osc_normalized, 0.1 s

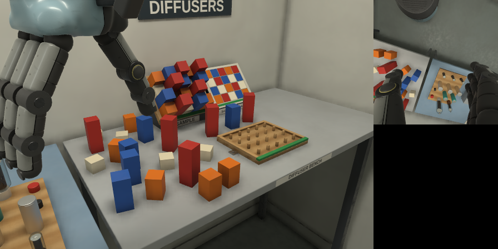R 674 291 1154, 0 0 -100, 0 100 0, 152, tips 0 -92 176, 30 90 178, 0 90 178, -30 90 178. Base. Camera 375 456 1286, 60 -69 -40, -76 -65 -2

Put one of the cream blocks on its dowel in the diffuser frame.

[0.002, -0.004, 0.003, 0.000, 0.000, 0.000, -1.00, 0.000, 0.000, 0.000, 0.000, 0.000, 0.000, 0.000, 0.000, 0.000, 0.000, 0.000, 0.000, 0.118, -0.001, -0.038]
